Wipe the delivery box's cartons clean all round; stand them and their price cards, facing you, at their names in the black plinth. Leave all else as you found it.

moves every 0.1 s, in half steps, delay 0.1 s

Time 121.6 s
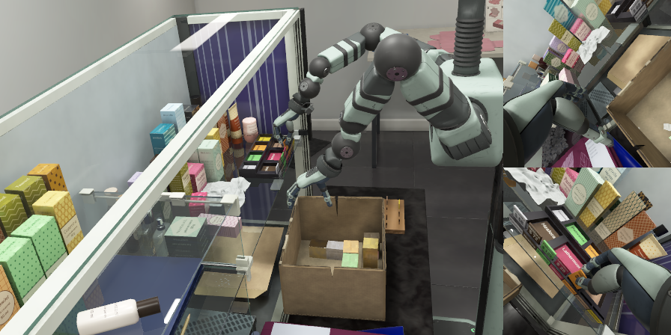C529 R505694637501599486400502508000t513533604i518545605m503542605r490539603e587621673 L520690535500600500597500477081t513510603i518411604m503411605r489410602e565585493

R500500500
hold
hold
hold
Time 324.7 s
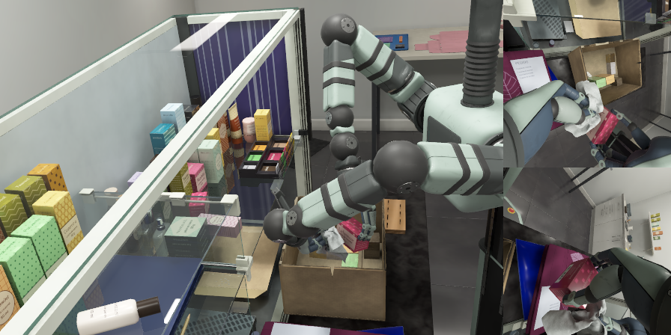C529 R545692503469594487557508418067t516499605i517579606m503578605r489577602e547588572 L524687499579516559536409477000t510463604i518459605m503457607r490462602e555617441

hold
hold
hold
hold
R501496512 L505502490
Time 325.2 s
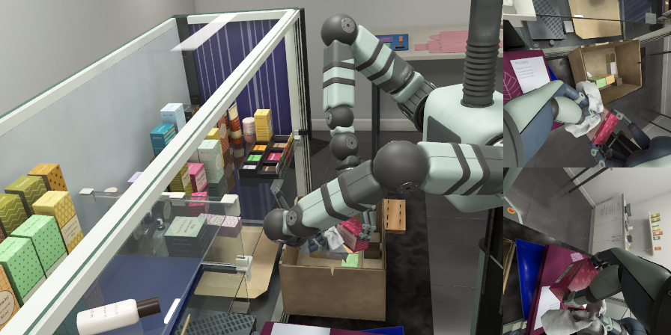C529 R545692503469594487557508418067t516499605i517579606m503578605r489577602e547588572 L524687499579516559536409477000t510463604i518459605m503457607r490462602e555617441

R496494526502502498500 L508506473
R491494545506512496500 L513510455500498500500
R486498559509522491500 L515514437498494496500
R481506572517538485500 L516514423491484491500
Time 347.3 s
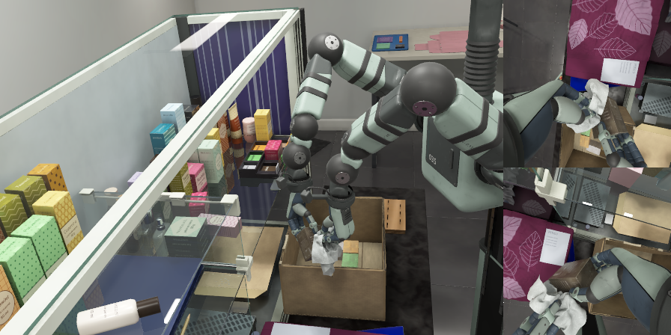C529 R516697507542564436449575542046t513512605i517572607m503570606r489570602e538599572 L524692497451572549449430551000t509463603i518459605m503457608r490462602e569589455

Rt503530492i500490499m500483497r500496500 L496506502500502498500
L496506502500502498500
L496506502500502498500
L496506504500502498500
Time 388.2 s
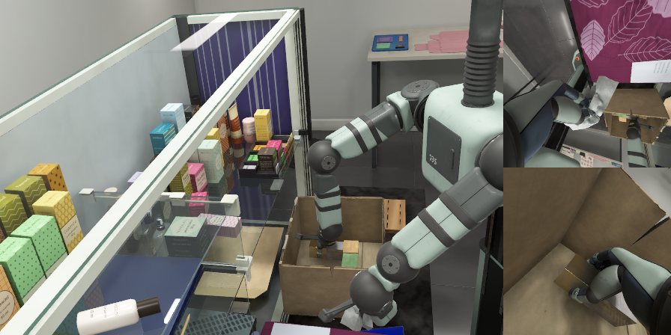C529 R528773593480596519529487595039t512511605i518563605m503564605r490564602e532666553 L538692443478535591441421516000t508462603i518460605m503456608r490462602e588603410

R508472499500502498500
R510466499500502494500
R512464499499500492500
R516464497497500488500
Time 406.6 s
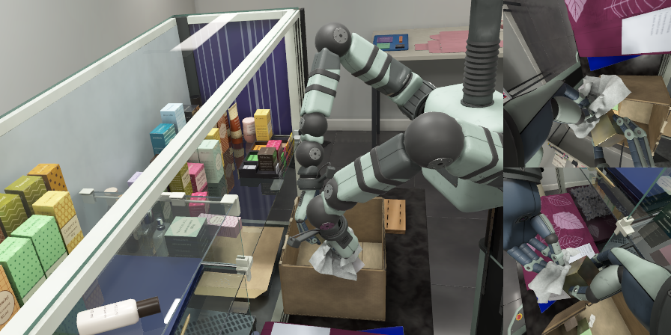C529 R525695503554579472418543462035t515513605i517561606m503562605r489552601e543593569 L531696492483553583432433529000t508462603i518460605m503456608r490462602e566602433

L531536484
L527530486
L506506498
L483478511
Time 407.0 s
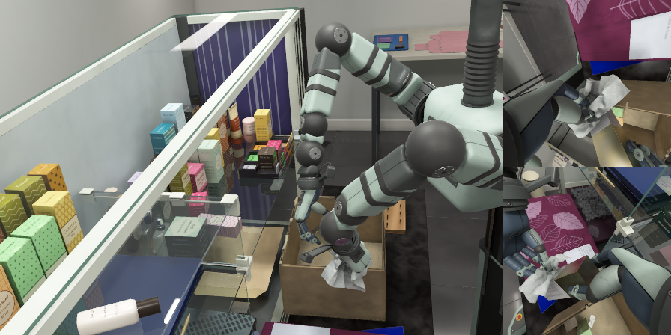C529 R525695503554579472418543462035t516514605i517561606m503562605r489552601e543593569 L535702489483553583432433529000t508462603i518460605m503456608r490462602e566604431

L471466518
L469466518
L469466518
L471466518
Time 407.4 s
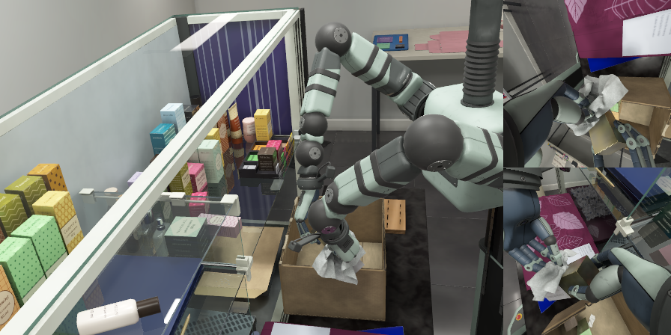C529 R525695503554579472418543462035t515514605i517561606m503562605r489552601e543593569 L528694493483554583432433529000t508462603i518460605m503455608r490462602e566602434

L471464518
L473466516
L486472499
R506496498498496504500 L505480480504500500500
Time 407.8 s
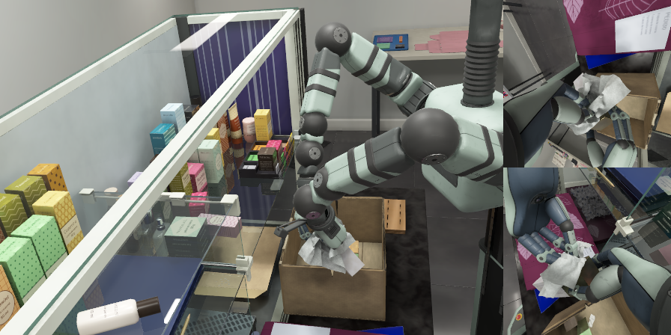C529 R525695503554579472418543462035t516514605i517561606m503562605r489552601e543593569 L523687495483554583432433530000t508462603i518460605m503455608r490462602e566601436

R516492495497472520500t501533490r501500501 L532504466520502499500
R529486488495446536500 L555530462538506501500
R537484485491434545500 L563544461544510505500
R537484485491432547500r500499500 L560542468543514509500
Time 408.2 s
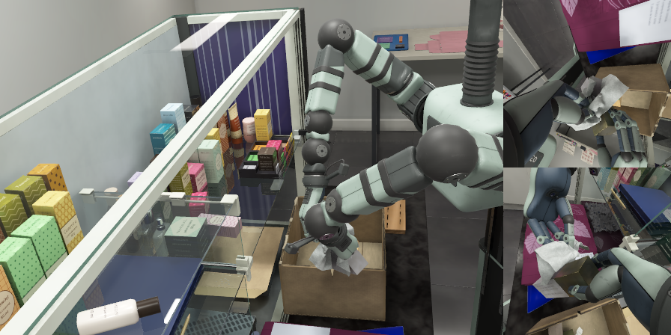C529 R530693501541590485428521434035t516514605i517561606m503562605r490552602e546590568 L532692487487532594433427516000t508462603i518460605m503455608r490462602e571608421

R533484492491434547500 L543530491539518513500
R534484494489432547500 L529516512537520517500
R534486496489432545500 L517506517532524522500
R532486496491438543500 L511502511524526524500
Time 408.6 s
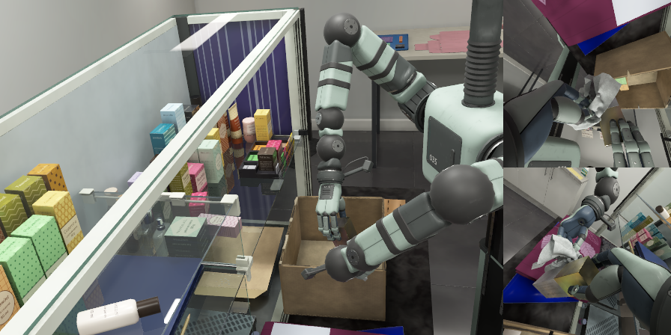C529 R536690499512599492468496405035t516514605i517561606m503561605r489552602e548587568 L539695487500504600445417503000t508462603i518460605m503455608r490462602e571618415

R520490499496462526500 L506502506513516515500
hold
R504500502t500533490r500498500
L502498502500500500500
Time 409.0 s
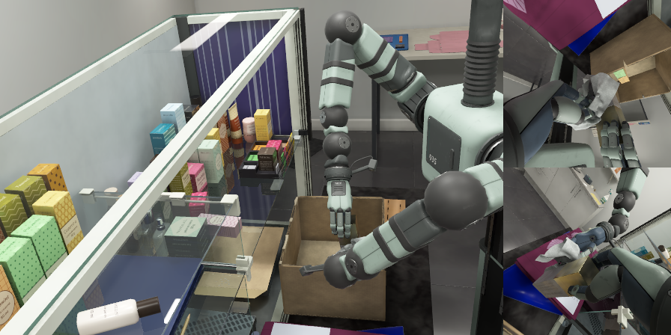C529 R538689499502600492485492401035t516514605i517561606m503561605r489552602e549586568 L540695487507498600451413502000t508462603i518460605m503455608r490462602e570619415

hold
R502498502r501500500
hold
hold
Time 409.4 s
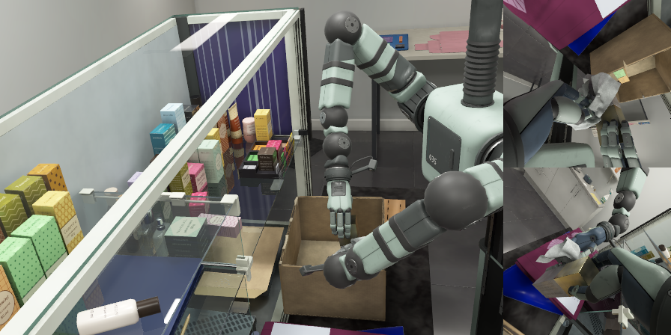C529 R538689499502600492485492401035t515514605i517561606m503562605r490552602e549586568 L540695487507498600451413502000t508462603i518460605m503455608r490462602e570619415

hold
L502498504
L503498508
L503498510
L503498512
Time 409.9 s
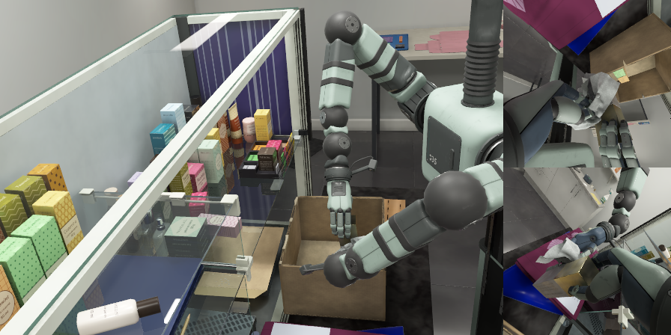C529 R538689499502600492485492401035t515514605i517561606m503562605r490552602e549586568 L540695488507498600450413502000t508462603i518460605m503455608r490462602e570619415

Rt500533489r500499499 L501498512500500502500
L501498512
L503498512
L503498512
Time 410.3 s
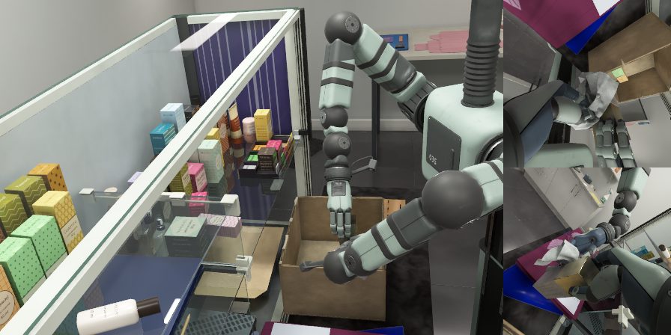C529 R538689499502600492485492401035t513513605i517561606m503562605r489552602e549586568 L540695491507498600451413502000t508462603i518460605m503455608r490462602e569619416

R502498502 L502498500
hold
hold
Rt504534489r500498499
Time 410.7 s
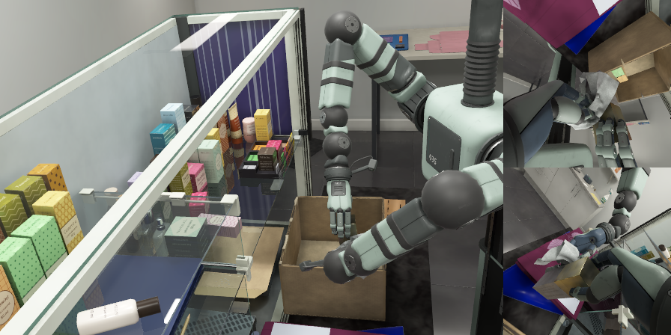C529 R538689499502600492485492401035t512513605i517560606m503562605r489552602e549586568 L540695490507498600451413502000t508462603i518460605m503455608r490462602e569619416

L502500502
hold
hold
hold
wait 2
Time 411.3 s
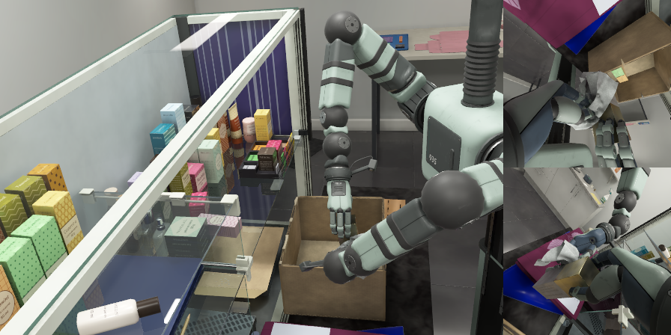C529 R538689499502600492485492401035t513513605i517560606m503561605r489551601e549586568 L540695490507498600451413502000t508462603i518460605m503455608r490462602e569619416

Rt504534489r501499500
hold
hold
hold
L506518504
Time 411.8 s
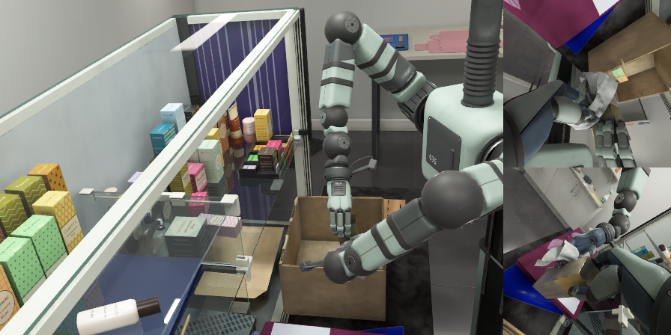C529 R538689499502600492485492401035t515513605i517560606m503561605r490551601e549586568 L540695490507498600451413502000t508462603i518460605m503455608r490462602e569619416

L508536503502500500500
L508542503
L508542505
R502498500 L509542507500502500500
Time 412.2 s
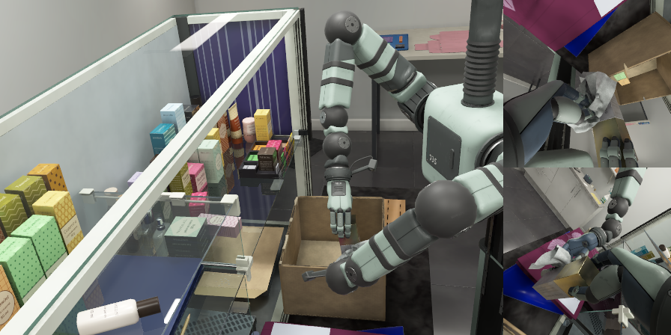C529 R538689499502600492485493401035t515513605i517560606m503561605r490551601e549586568 L542704491507497600451413501000t508462603i518460605m503455608r490462602e566625417

L508542505
L510542505
L508536505
L500500506
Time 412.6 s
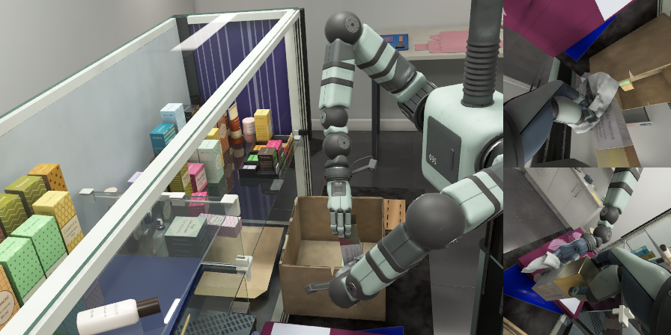C529 R538689499502600493485493401035t514513605i517560606m503561605r490551601e549586568 L543713491508497600451413501000t508462603i518460605m503455608r490462602e563632419

L492460503
L490442503
L490438505
Rt505534489 L488438505
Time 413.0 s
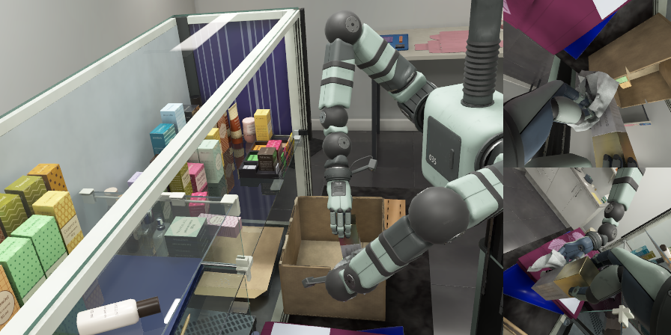C529 R538689499502600493485493401035t514513605i517560606m503561605r490551601e549586568 L541703491507497600451413501000t508462603i518460605m503455608r490462602e566625417

L488448503
L496488504
L506532506
L510552505
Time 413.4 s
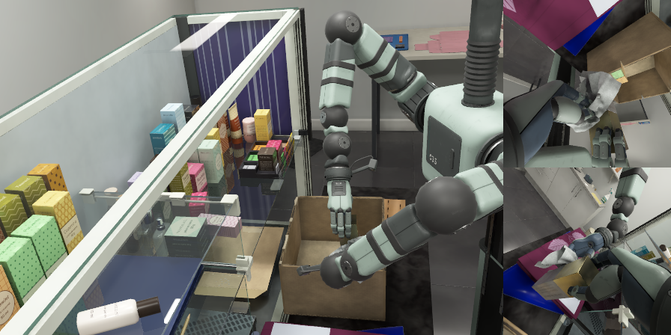C529 R538689499502600492485493401035t516513605i517560606m503561605r490551601e549586568 L539701491508497600451413501000t508462603i518460605m503456608r490462602e566624417

L510556505
L510556505
L510548505
L502508504
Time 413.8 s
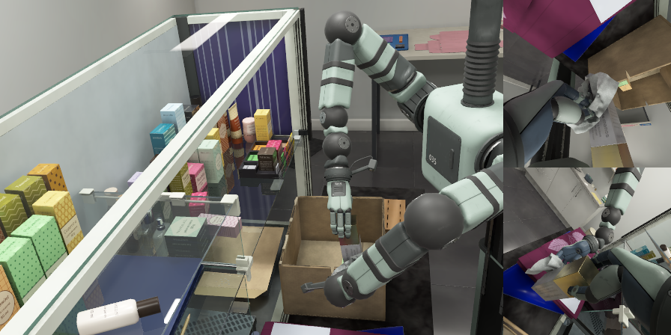C529 R538689499502600493485493401035t516513605i517560606m503561605r490551601e549586568 L541713492508497600451413501000t508462603i518460605m503456608r490462602e563632419

L494464502
L488442503
Rt501534489 L488438505
L488438505
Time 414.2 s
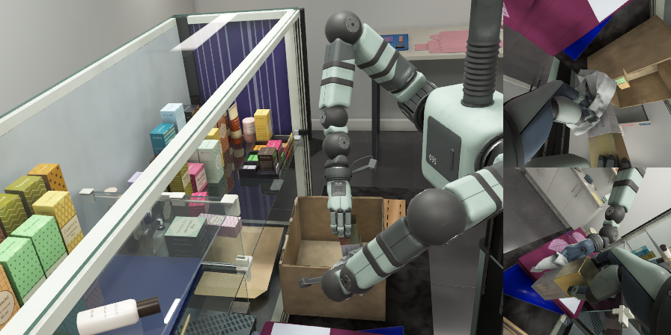C529 R538689499502600493485493401035t516513605i517560606m503561605r490551601e549586568 L538704491507497600451413501000t508462603i518460605m503455608r490462602e565626418

L490444501
L493464486
R502500500498496502500 L496486476504502504500
R510502503501480512500t500535489i500479493m500488496r500498500 L491502489522518524500
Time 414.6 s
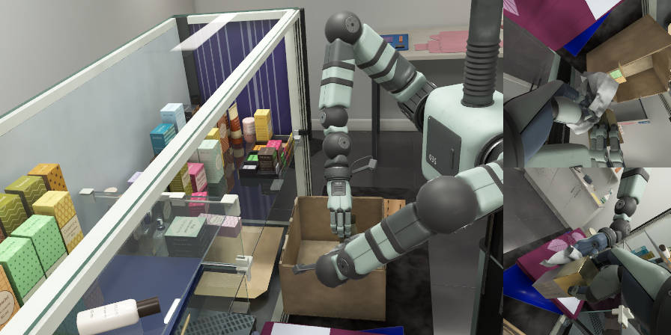C529 R538689499502600492486492401035t516513605i517561606m503561605r490551601e549587568 L536696489508496600452412500000t508462603i518460605m503455608r490462602e568622416

R517504509504462522500 L484510507538536547500
R517504511504454526500 L481508511540544559500
R517506511504452526500 L483502511535546566500
R519506511504450526500 L493490521525548570500
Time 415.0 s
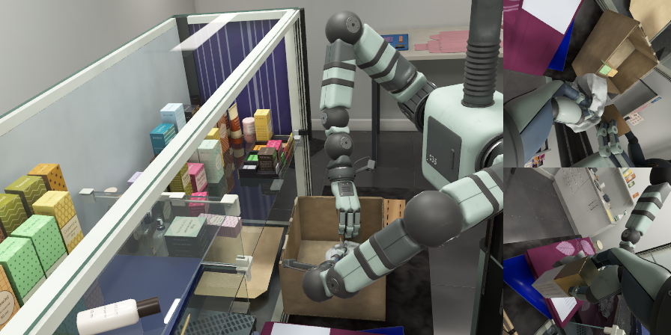C529 R541691500486599493520496402035t515513605i518560606m503561605r490550602e550586567 L533697489544480588489402483000t508462603i518460605m503455608r490462602e562631422

R521504511504452526500 L504478532515546571500
R521504513504452528500 L509472535507546572500
R519504513504454526500 L508472531499544568500
R513502507503472514500 L505482518497528542500
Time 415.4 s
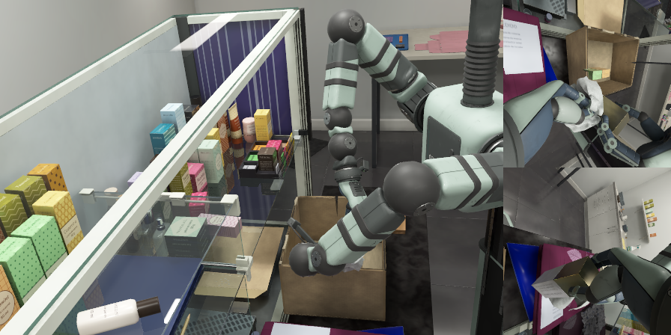C529 R544692503470595487554506416035t515513605i518560606m503561605r490550602e551585564 L535693495576507565533410472000t508462603i518460605m503455608r490462602e557617435

R504500502502492504500
hold
hold
L502498500
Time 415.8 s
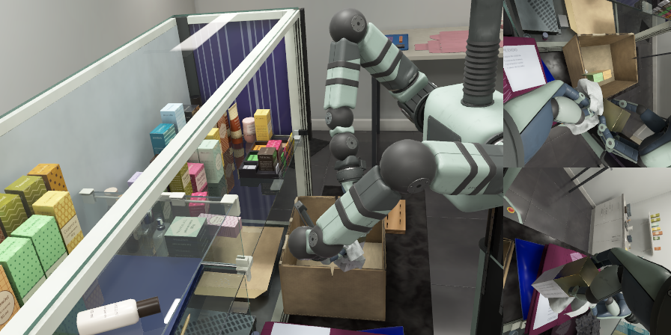C529 R544692502469594487557508418035t515513605i518560606m503561605r490550602e552584563 L535693496578512562537412470000t508462603i518460605m503455608r490462602e557615437

hold
R504498506 L504496506
L504496504500500502500
R502498502
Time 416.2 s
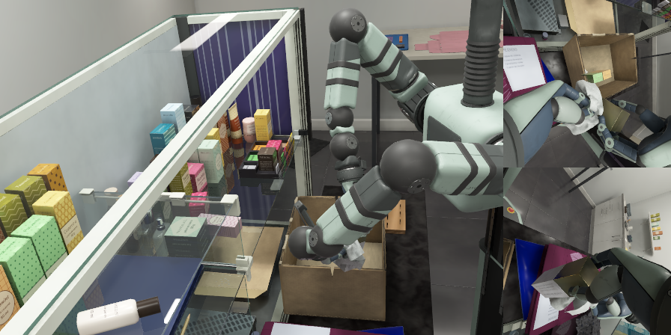C529 R544692503469594487557508418035t515513605i518560606m503561605r490550602e552584564 L536692496578512562537412470000t508462603i518460605m503455608r490462602e558615437

hold
hold
hold
hold
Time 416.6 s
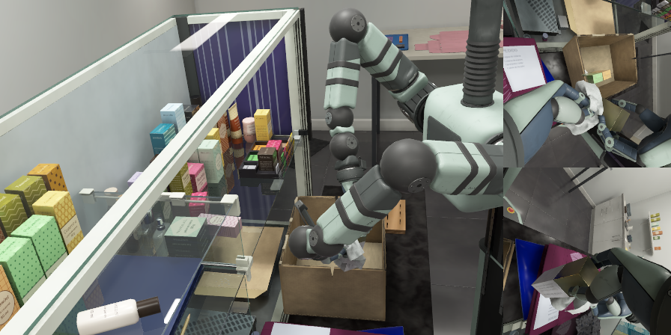C529 R544692503469594487557508418035t515513605i518560606m503561605r490550602e552584564 L536692496578512562537412470000t508462603i518460605m503455608r490462602e558615437

hold
hold
hold
L504500502
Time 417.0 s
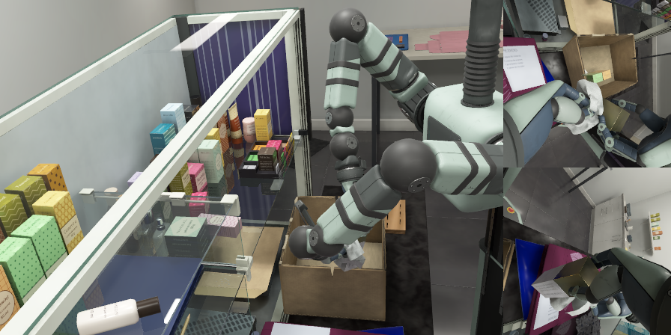C529 R544692503469594487557508418035t515513605i518560606m503561605r490550602e552584564 L536692496578512562537412470000t508462603i518460605m503455608r490462602e558615437

L504500504
L506500506
L508500505
L510500505
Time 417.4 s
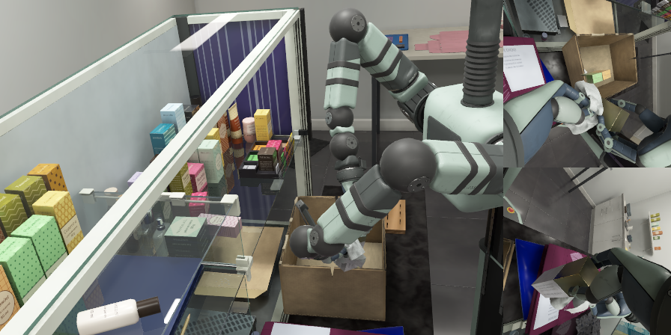C529 R544692503469594487557508418035t515513605i518560606m503561605r490550602e552584564 L536693497578512562537412470000t508462603i518460605m503455608r490462602e558614437

L511500507
L509502507
L511502507
R502498500 L513502509
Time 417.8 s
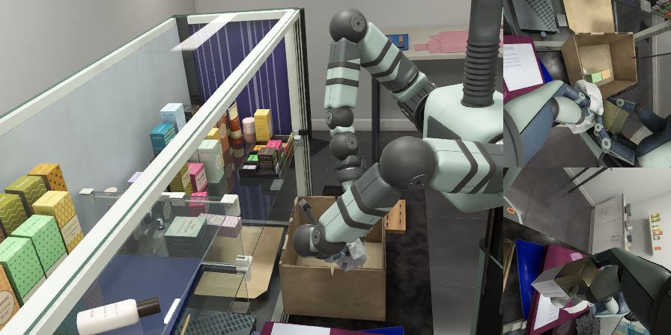C529 R545692503469594488557508418035t515513605i519560606m503561605r490550602e552584564 L538693498578512562538412471000t508462603i518460605m503455608r490462602e558614438

R502498500 L500498500
hold
L502498500
hold
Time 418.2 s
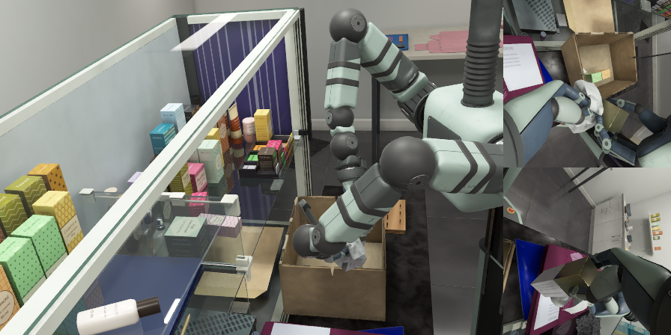C529 R545692503469594487557508418035t515513605i519560606m503561605r490550602e552584564 L538693498578512562537412470000t508462603i518460605m503455608r490462602e558614438

hold
hold
hold
hold
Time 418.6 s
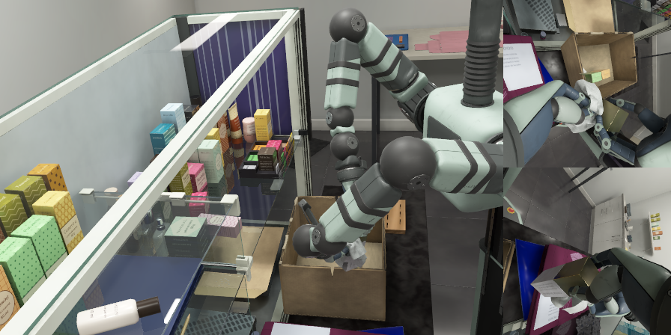C529 R545692503469594487557508418035t515513605i519560606m503561605r490550602e552584564 L538693498578512562537412470000t508462603i518460605m503455608r490462602e558614438

hold
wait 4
L498518502
L494540504
L492546505500500498500
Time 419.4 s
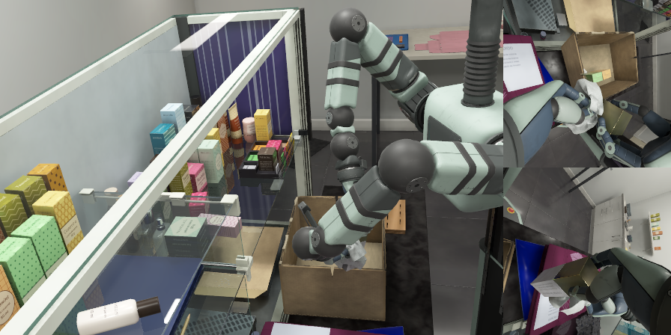C529 R545692503469594487557508418035t515513605i519560606m503561605r490550602e552584564 L537697498578512562537412470000t508462603i518460605m503455608r490462602e556618439

L492546505
L492546507
L494544506
L494544506
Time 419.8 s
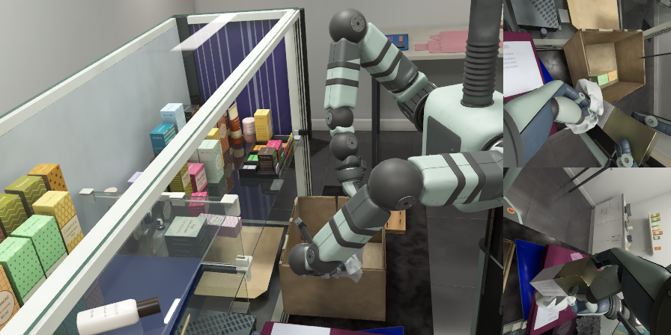C529 R545692503469594487557508418035t515513605i519560606m503561605r490550602e552584564 L534708499578511562536412470000t508462603i518460605m503455608r490462602e553627441

L494538504
L500506502
L508470501
L512452501
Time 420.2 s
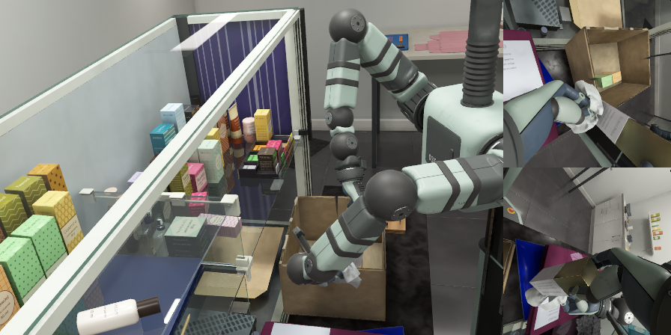C529 R545692503469594488557508418035t515513605i519560606m503561605r490550602e552584564 L534709500578511562536412470000t508462603i518460605m503455608r490462602e552629441

L514450501
L512450501
L512452501
L512454501
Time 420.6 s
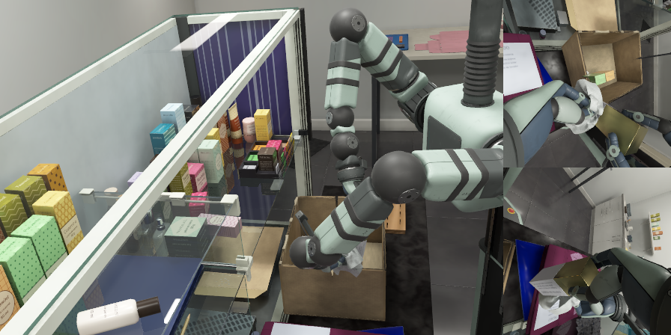C529 R545692503469594487557508418035t515513605i519560606m503561605r490550602e552584564 L536699500578512562537412471000t508462603i518460605m503455608r490462602e555619439

L510458503
L504492504
L496528504
L492546505
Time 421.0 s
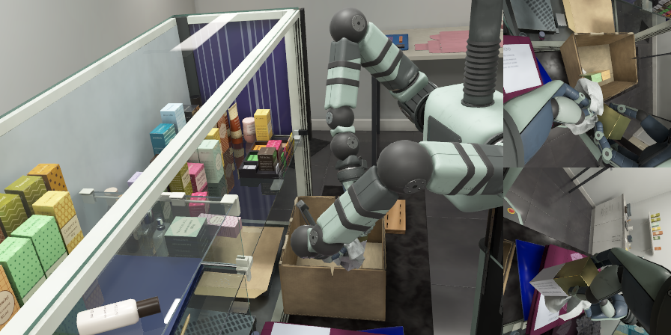C529 R545692503469594488557508418035t515513605i519560606m503561605r490550602e552584564 L536697500578512562537412470000t508462603i518460605m503455608r490462602e556618439

L490548505
L492548505
L494548504
L492546505
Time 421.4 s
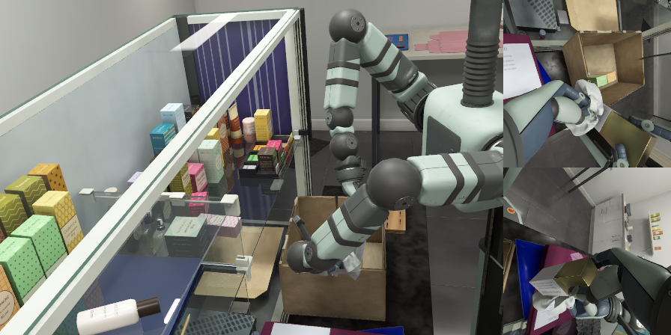C529 R545692503469594487557508418035t515513605i519560606m503561605r490550602e552584564 L533707501578511562536412470000t508462603i518460605m503455608r490462602e552627441

L494538502
L500506502
L508470501
L512452501
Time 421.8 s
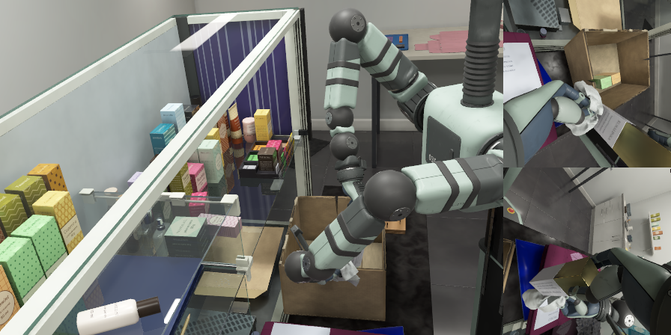C529 R545692503469594487557508418035t515513605i519560606m503561605r490550602e552584564 L533709501578511562537412470000t508462603i518460605m503455608r490462602e552629442

L514452501
L512452501
L512452501
L512452501
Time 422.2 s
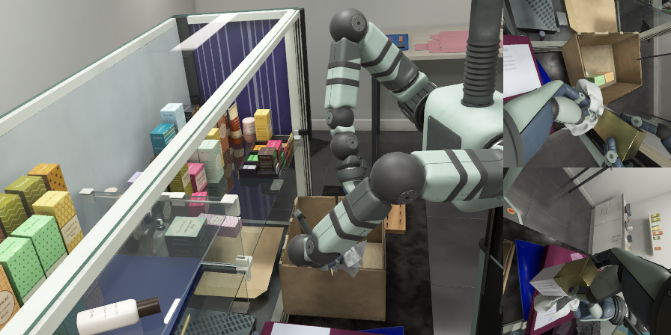C529 R545692503469594487557508418035t515513605i519560606m503561605r490550602e552584564 L535699501578512562537412471000t508462603i518460605m503455608r490462602e555620440

L510454499
L495468490
L479484482
L470492476
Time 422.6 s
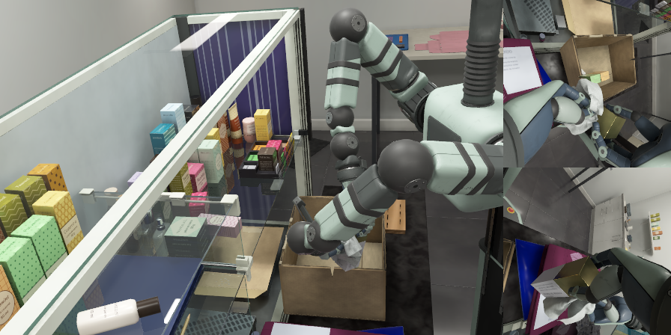C529 R545692503469594487557508418035t515513605i519560606m503561605r490550602e552584564 L533692499578512562537412470000t508462603i518460605m503455608r490462602e557616438

L472492476
L485494485
L498498496
hold
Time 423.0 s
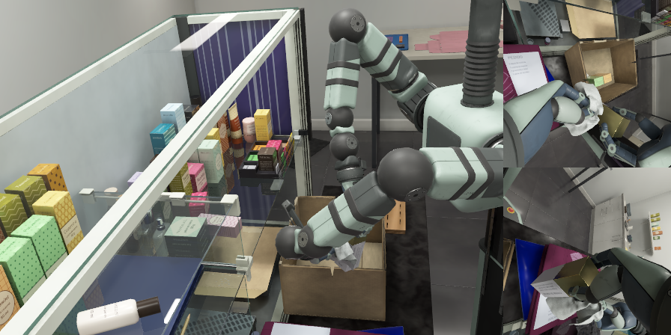C529 R545692503469594487557508418035t515513605i519560606m503561605r490550602e552584564 L529691495578511562537412470000t508462603i518460605m503455608r490462602e557618437

hold
hold
hold
R500500500 L500500498
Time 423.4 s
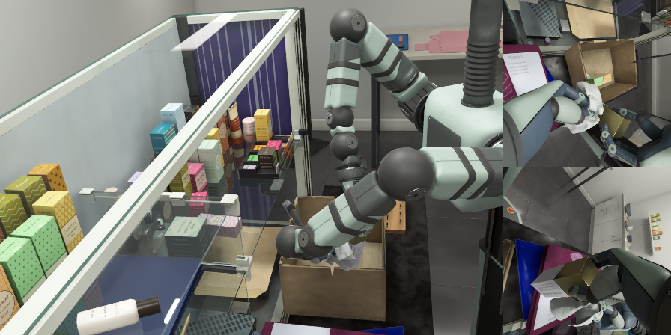C529 R545692503469594487557508418035t515513605i519560606m503561605r490550602e552584564 L529691495578512562537412470000t508462603i518460605m503455608r490462602e557618437

hold
L502500500
hold
hold
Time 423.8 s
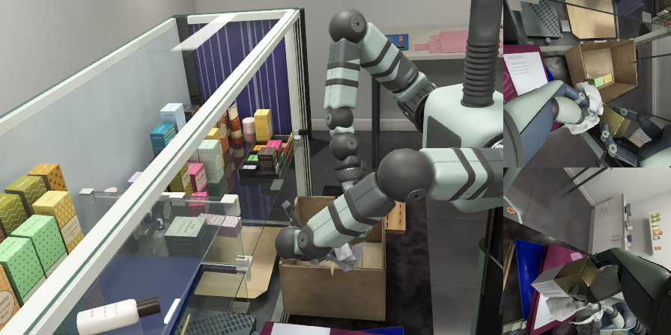C529 R544692503469594487557508418035t515513605i519560606m503561605r490550602e551584564 L529691495578512562537412470000t508462603i518460605m503455608r490462602e556619436

R502498500
hold
hold
hold
